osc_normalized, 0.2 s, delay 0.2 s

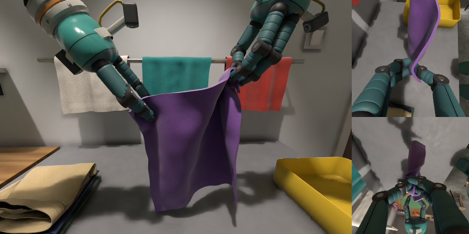R 456 -124 1086, 11 39 -91, -99 -6 -14, 0, tips 0 -5 143, 12 2 144, -12 9 146. L 445 33 1029, 16 -58 -80, -99 -14 -9, 0, tips 0 10 146, 12 -6 148, -12 -6 147. Base. Head -3 15. Camera 201 -5 1082, 96 -5 -26, -5 -100 0

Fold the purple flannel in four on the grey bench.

[-0.030, -0.018, -0.040, -0.029, 0.000, -0.042, 1.00, 0.000, 0.000, 0.000, 0.000, 0.000, 0.000, 0.000, 0.000, 0.000, -0.008, 0.026, 0.061, 0.145, -0.006, -0.037, 1.00, 0.000, 0.000, 0.000, 0.000, 0.000, 0.000, 0.000, 0.000, 0.000, 0.000, 0.000, 0.000, 0.000, 0.000]
